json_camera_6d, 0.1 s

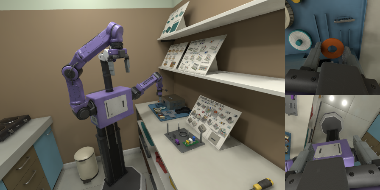R -126 -133 738, 9 95 30, -71 27 -65, 94. L 235 74 1708, 9 95 30, 5 -31 95, 52. Base. Camera 682, -8 -95 -30
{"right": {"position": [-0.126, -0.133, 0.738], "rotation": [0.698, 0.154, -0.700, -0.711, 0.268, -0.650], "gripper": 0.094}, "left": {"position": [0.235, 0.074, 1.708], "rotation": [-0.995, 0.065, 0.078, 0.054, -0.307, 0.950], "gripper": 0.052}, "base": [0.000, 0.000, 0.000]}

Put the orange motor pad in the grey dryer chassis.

{"right": {"position": [-0.126, -0.133, 0.737], "rotation": [0.698, 0.153, -0.700, -0.710, 0.271, -0.649], "gripper": 0.094}, "left": {"position": [0.246, 0.031, 1.660], "rotation": [-0.985, 0.034, 0.168, 0.150, -0.308, 0.939], "gripper": 0.042}, "base": [0.000, 0.000, 0.000]}
